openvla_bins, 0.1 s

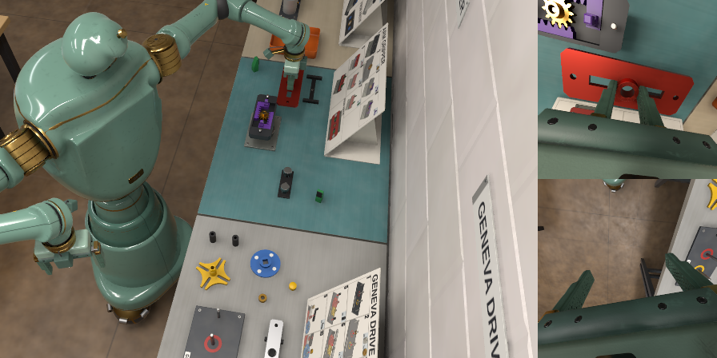R -454 203 1217, -4 58 81, 98 -12 14, 110. L 77 -332 1782, -3 57 82, 15 -81 57, 32. Base. Camera 1407, 4 -58 -82

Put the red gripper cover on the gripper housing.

128 128 128 128 128 128 255 117 137 118 128 128 128 0 128 128 128
